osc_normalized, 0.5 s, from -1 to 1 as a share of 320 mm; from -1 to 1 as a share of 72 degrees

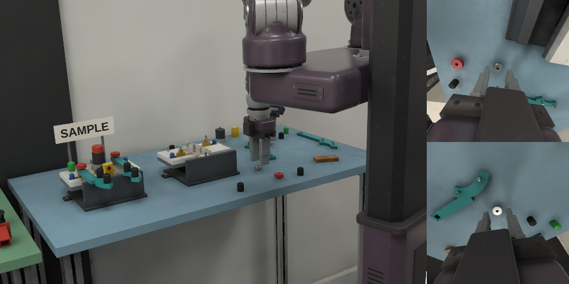R 483 -296 36, 1 -1 -100, 72 -70 1, 37. L 347 -82 35, 1 0 -100, 97 -25 1, 37. Base. Camera -671 1072 527, 70 -66 -27, -70 -71 -5

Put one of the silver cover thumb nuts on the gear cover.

[0.000, 0.006, 0.001, 0.000, 0.000, 0.000, 0.22, -0.001, 0.005, -0.002, 0.000, 0.000, 0.000, 0.22, 0.000, 0.000, 0.000]
